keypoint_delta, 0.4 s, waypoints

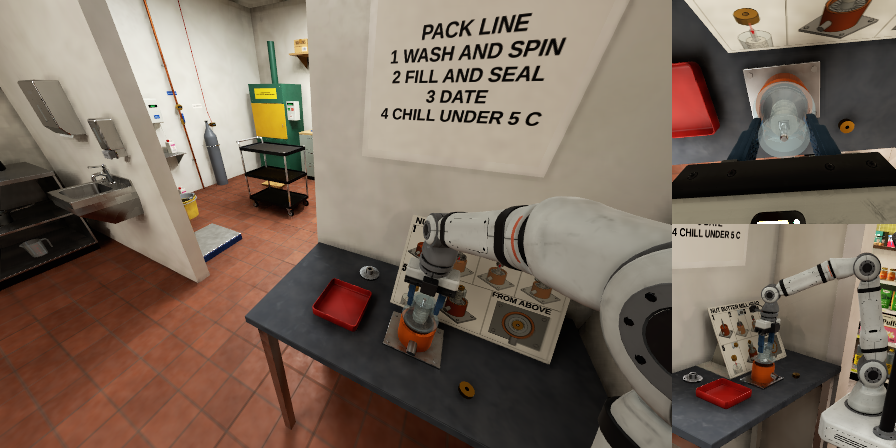R 224 468 391, 0 100 0, 88 0 -47, 54. Base. Camera 609, 0 51 86, 100 0 0

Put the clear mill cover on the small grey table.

R500404499505500497495500504
